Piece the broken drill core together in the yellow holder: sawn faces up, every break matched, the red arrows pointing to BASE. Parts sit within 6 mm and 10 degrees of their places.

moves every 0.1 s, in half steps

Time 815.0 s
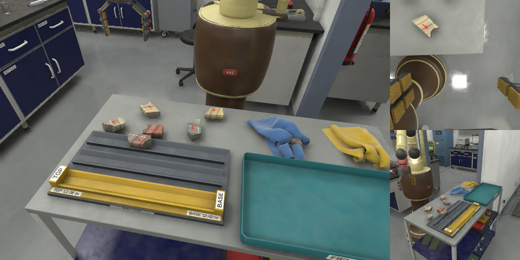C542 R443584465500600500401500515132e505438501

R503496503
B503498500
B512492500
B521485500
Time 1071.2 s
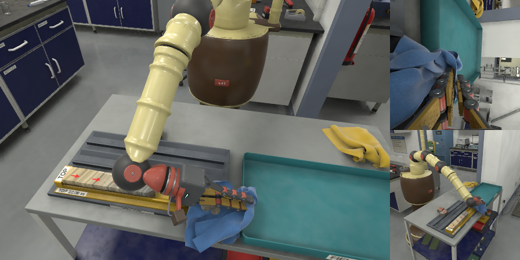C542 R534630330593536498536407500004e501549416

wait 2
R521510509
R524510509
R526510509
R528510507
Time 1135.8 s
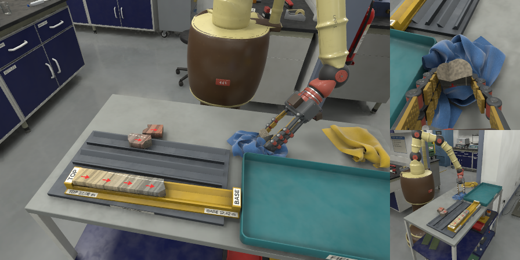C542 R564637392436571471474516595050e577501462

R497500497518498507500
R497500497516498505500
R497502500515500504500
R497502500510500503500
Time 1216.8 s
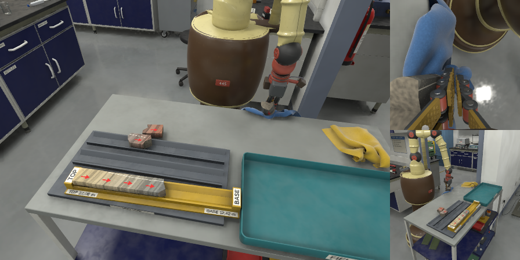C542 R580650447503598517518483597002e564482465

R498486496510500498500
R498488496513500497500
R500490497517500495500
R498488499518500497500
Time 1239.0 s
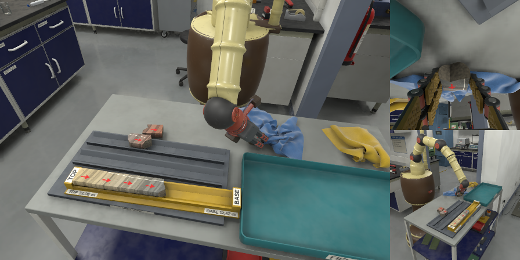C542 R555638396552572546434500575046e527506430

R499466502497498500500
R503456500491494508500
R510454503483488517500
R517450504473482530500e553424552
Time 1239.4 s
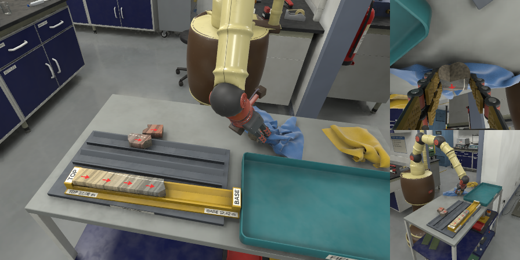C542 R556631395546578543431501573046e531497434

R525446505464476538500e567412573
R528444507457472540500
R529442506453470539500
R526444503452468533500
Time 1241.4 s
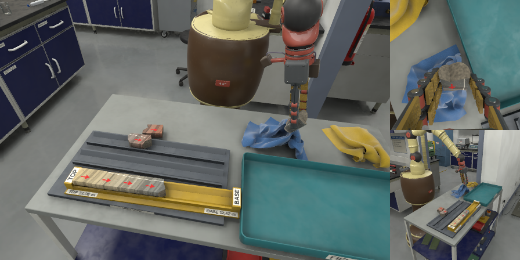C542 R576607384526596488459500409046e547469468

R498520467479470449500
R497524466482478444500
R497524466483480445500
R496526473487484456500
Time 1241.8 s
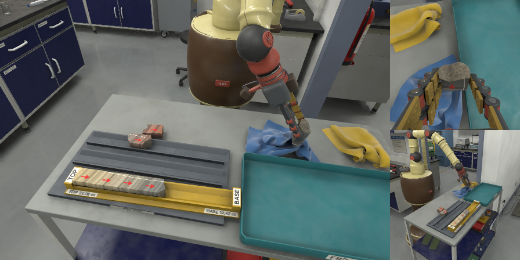C542 R576612376562578486477501403046e537484460

R497528485491490470500
R500530497
R501528506498500496500
R499516507
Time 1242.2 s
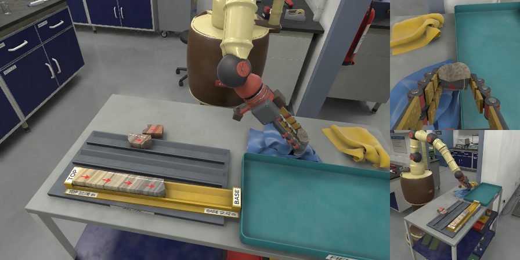C542 R576619374572568487482500402046e534494454

R497506503
hold
hold
Re499522507
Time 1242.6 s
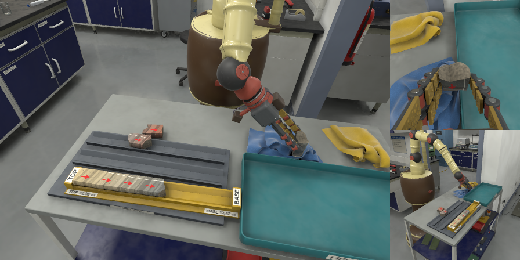C542 R576620374572568486482500402046e533495454

R497506503
R497516503
R497522500
R498518499498500499500
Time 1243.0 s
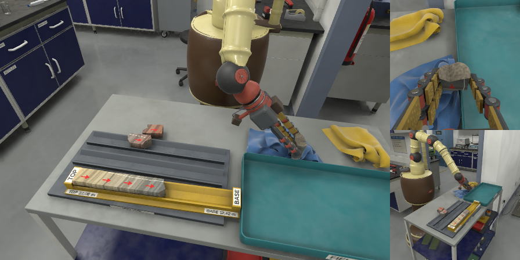C542 R576624374572568487482500402046e533498453

R498508499
R499500502
hold
hold
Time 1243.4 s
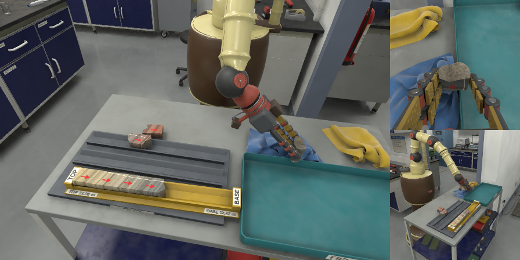C542 R576625373572568486482499402046e533500453

Re498514499
R499498502
R497500503
R499502504
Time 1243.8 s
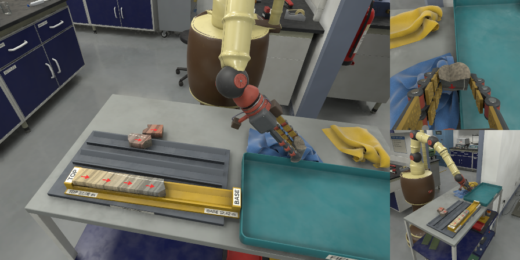C542 R576626373572568486482499402046e533500453

R500502503
R500502503
R499504502
hold
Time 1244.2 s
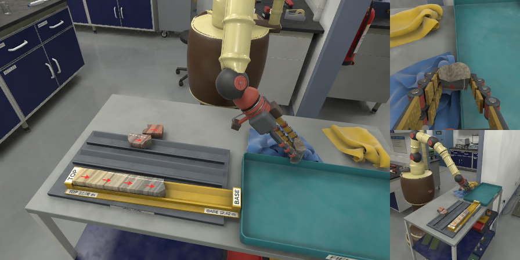C542 R576627374572568486482499402046e533501452

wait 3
R497498503500500500507
R497500503
hold
hold
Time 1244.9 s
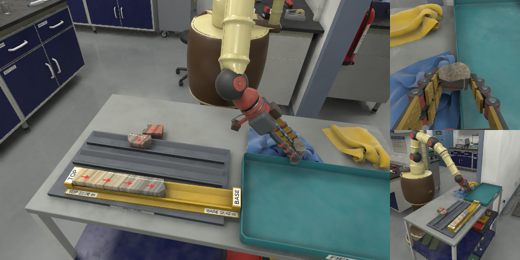C542 R576627373572568486482499402047e533502452

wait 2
R497504503
R497508503
R497512503
R499516504
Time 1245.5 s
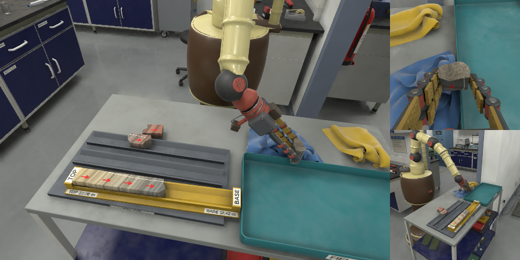C542 R576628373573567486482499402047e533503452

hold
hold
hold
hold
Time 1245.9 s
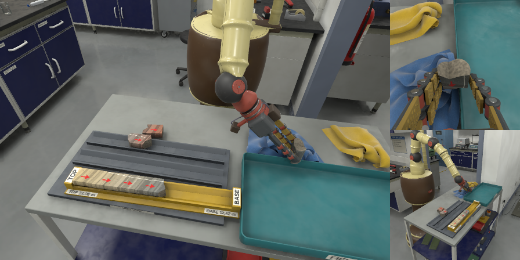C542 R576629373573567486482499402047e533503451

R497506503
R497512503
R499514502502500501500
R499514502
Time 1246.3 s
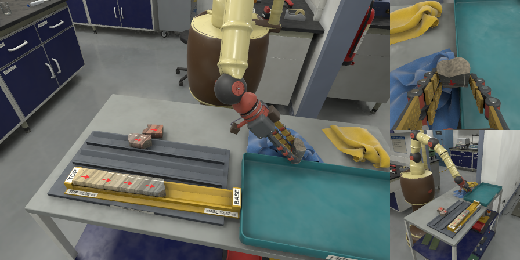C542 R576630373573567486482499402047e533504450

R499510502
hold
hold
hold
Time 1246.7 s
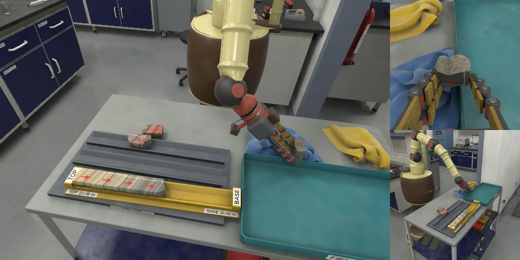C542 R576632373573567487482500402047e533505450

R499506502
R499512502
R499516502
R499514502
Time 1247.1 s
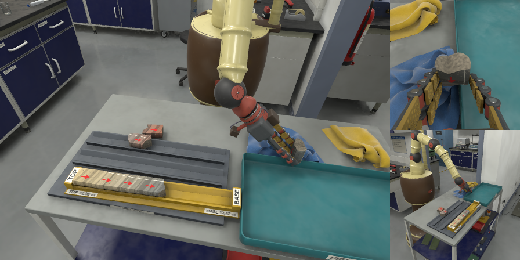C542 R576633373573567487482500402047e533506449

R500512503
hold
R500502503
hold
hold
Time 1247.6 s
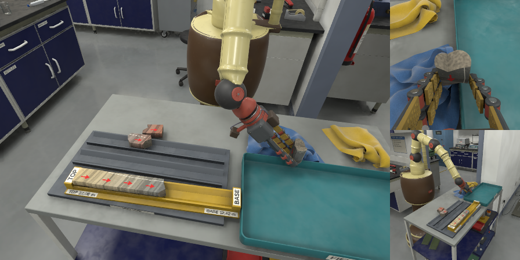C542 R576634373572568487482500402047e533507449

R502502501
R504506501
R507508501
R508508499
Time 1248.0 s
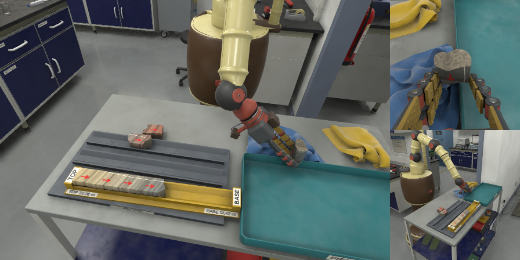C542 R577635373573568487482500402047e533507449

R507506501
hold
hold
hold
R502504501
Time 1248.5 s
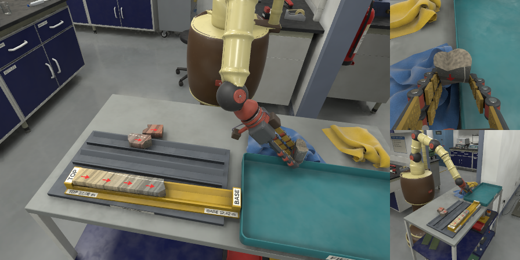C542 R577635373572568487482500402047e534508449

R502506501
hold
hold
hold
R500500503500500500490
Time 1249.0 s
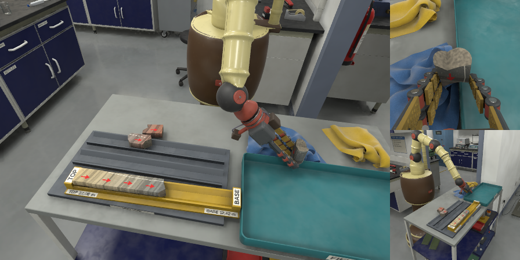C542 R577636373573568487482500402047e534508448

R500498503
R500496503
hold
hold
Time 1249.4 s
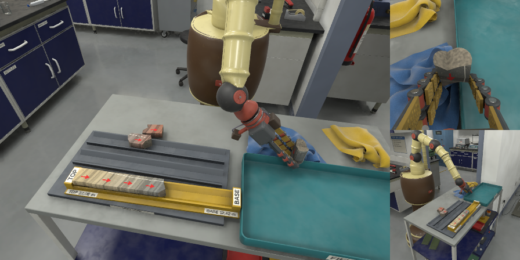C542 R577636373573568487482500402047e534508449

hold
hold
R499480502
R499464502
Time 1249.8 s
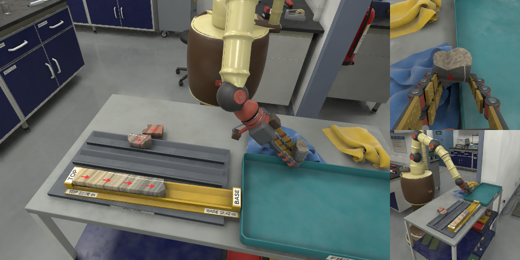C542 R578635373573568487482500402046e534507449

R499452502
R497454503500500500500
R497454500
R499460502
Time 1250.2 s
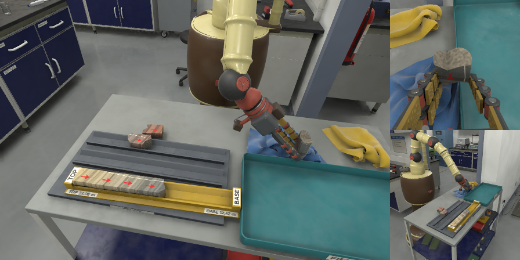C542 R577626373572568486482499402046e534501452

R499474502
hold
hold
hold
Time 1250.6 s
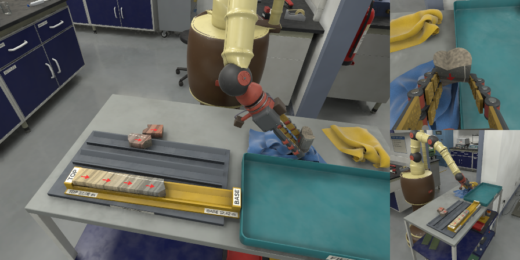C542 R577623373572568487482500402046e534499453

R498486506502504510500
R497476510505508519500
R496460515509514533500
R495450519514518545500
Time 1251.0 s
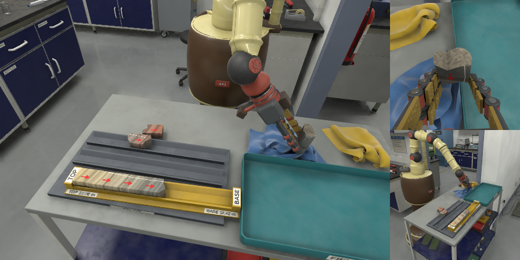C542 R577620374562577485476501403046e537491458

R495440519518520554500
R493438518521524553500
R493446515520534545500
R494458513517546532500
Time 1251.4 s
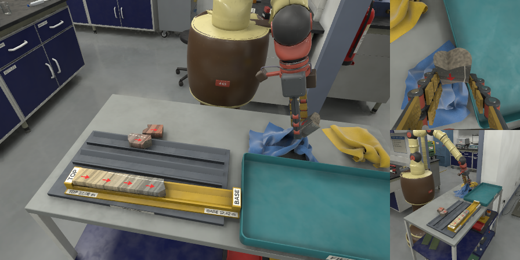C542 R576609378528595488458501409046e547473464

R494474511510556516500
R494484508505564504500
R492490506502566501500
R492490506500566500500
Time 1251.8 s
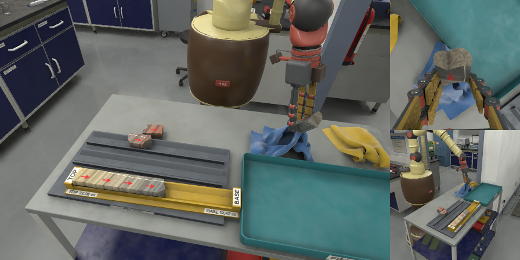C542 R575606379515598484423502436046e550467467

R493490505500564500500
R493490505500564500500
R493492505500566500500
R493490505500566500500
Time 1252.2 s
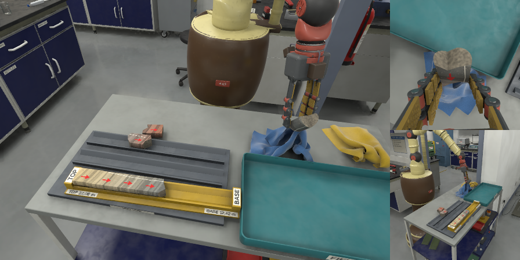C542 R574604380506598479402501478046e552465469

R493490505500566500500
R494492508500566500500
R494492508500566500500
R494492508498566499500
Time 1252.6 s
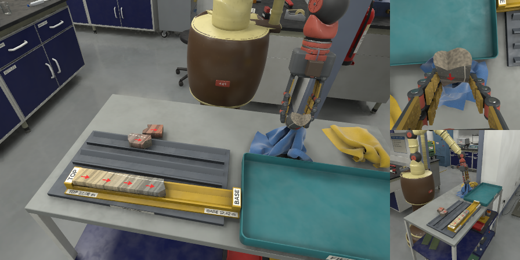C542 R573604381496598479403501526046e554464469

R495490506498566499500
R495490506500566500500
R492490506500566500500
R492490506500566500500
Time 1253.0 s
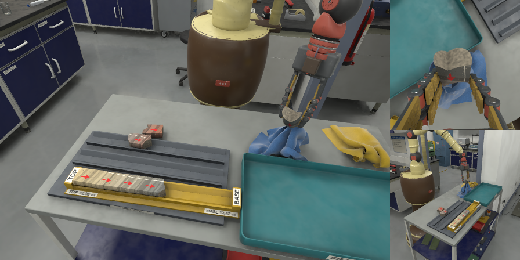C542 R572603381488598482422501563046e556466469

R494490508500564500500
R496490507499562502500
R495492509499554502500
R495492506497538503500
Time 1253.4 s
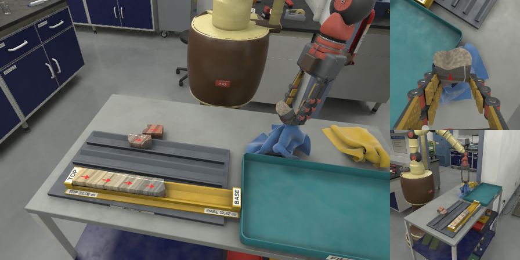C542 R571602382480597490462501593046e558467467

R493492505496498505500
R497494503496458507500
R497494503496438507500
R497494503494434508500
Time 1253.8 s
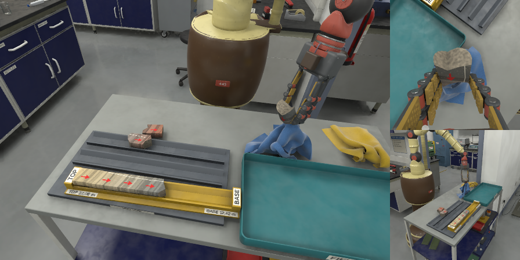C542 R571601383478596484445501584046e558466469

R497496503492434506500
R499498502493436505500
R499498502493436505500
R499496502492436504500
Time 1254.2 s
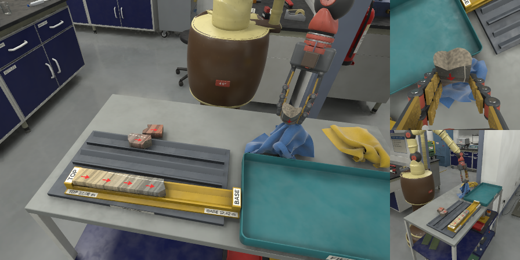C542 R571601383485594470413502549046e555463475

R500494503492436504500
R499492502490438502500
R499494502492446501500
R499496502494454501500e490484487
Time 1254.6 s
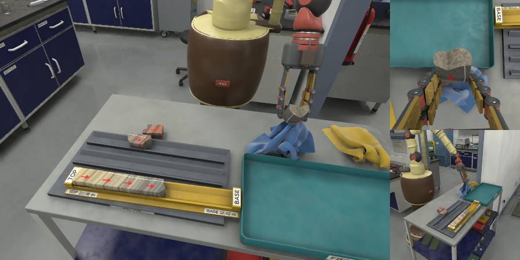C542 R571601383499592461400502506046e552459477

R502498501496458499500
R500496503496464499500
R497498503496472499500
R496494502496474499500
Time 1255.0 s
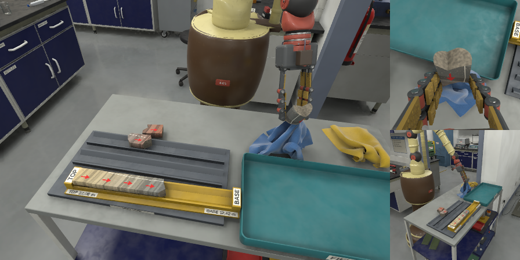C542 R571601382510591459402502481046e550455473

R497494503496474499500
R499492504496474499500
R499494504496466499500
R499496502494454498500
